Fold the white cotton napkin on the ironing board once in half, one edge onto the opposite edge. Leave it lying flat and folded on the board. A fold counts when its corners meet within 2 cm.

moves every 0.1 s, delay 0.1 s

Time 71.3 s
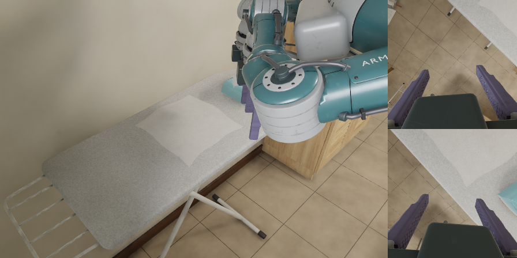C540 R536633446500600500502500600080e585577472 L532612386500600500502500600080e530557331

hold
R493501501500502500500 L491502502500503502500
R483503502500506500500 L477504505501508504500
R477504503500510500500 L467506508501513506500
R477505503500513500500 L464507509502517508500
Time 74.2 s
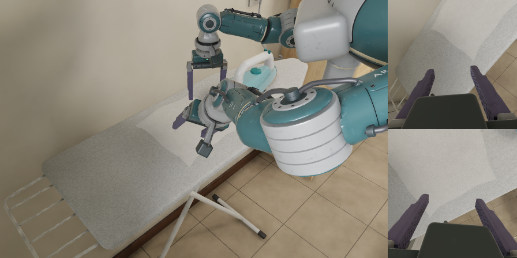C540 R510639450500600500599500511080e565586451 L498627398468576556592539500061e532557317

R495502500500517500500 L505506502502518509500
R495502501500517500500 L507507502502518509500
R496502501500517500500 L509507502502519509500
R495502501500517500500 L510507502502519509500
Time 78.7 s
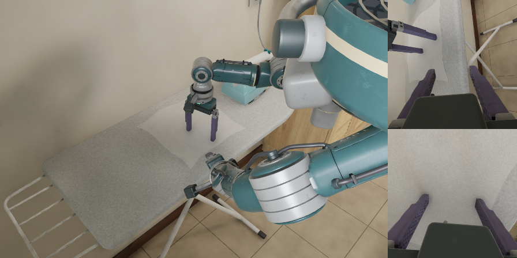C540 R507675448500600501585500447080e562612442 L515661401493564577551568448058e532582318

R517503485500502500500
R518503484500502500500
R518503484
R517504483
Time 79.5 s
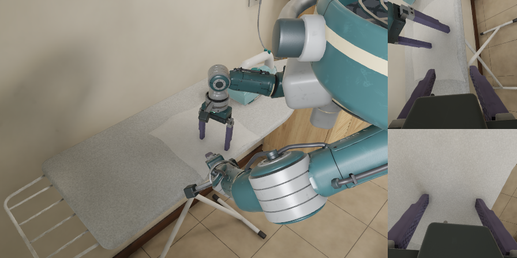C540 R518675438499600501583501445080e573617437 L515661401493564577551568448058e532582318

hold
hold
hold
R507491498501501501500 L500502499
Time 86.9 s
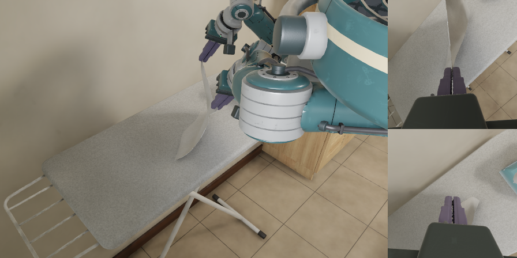C540 R506620476462584539592535514002e572605464 L515619416470582549595527513002e526559331

R484475507505494498500e485468522 L503475507501490495500
R488481506504496499500e490476515 L502480505500493496500e501494506
R493489504e495487509 L501489502e500500503
hold
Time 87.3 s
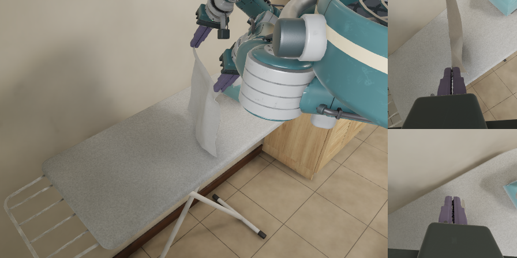C540 R500610478461583540592531525002e564593472 L516610419469583547595521525002e527553336

R499501502501500501500 L500500499
hold
hold
hold
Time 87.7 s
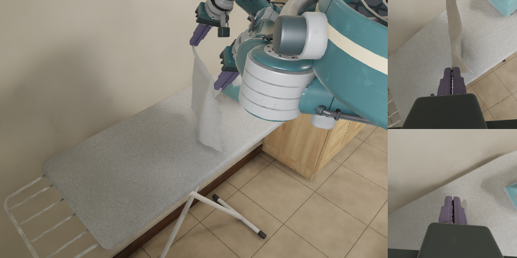C540 R500609478461583540591531526002e564592474 L516609419469583547595521525002e527553336

hold
hold
hold
hold
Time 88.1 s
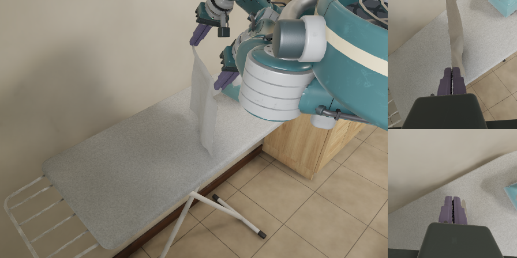C540 R500609478461583540591531526002e564592474 L516609419469583547595521525002e527553336

hold
hold
hold
hold
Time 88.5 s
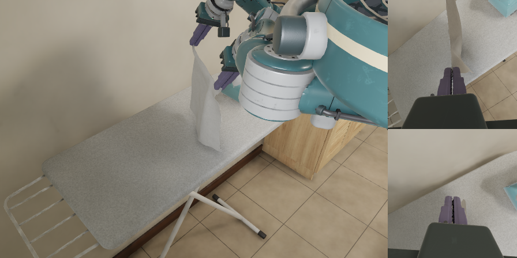C540 R500609478461583540591531526002e564592474 L516609419469583547595521525002e527553336

hold
hold
hold
hold
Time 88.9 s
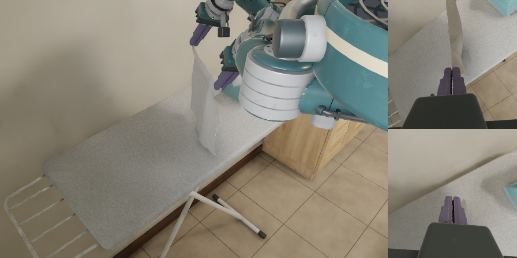C540 R500609478461583540591531526002e564592474 L516609419469583547595521525002e527553336

hold
hold
hold
hold
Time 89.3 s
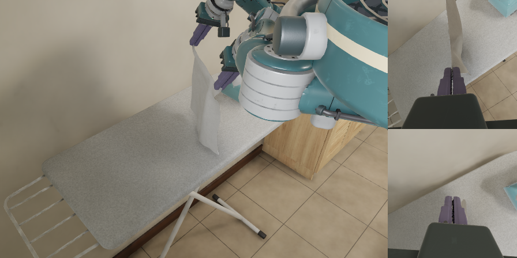C540 R500609478461583540591531526002e564592474 L516609419469583547595521525002e527553336

hold
R491508500 L492508497
R483515498 L484515495499500501500
R475522495500501503500 L476522493499500504500
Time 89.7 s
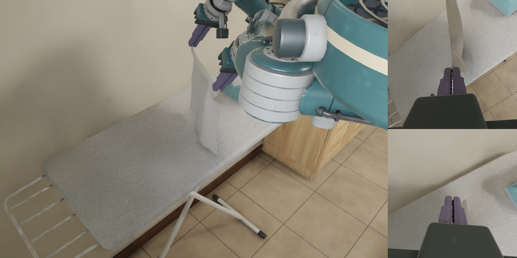C540 R498611477461583540592531526002e564592473 L514611418469583547594521525002e527554336

R471527494499501506500 L472526493498500506500
R468531493498501509500 L469530492497499509500
R468532493498500510500 L468532491497499511500
R467533492498500511500 L467533491496500513500
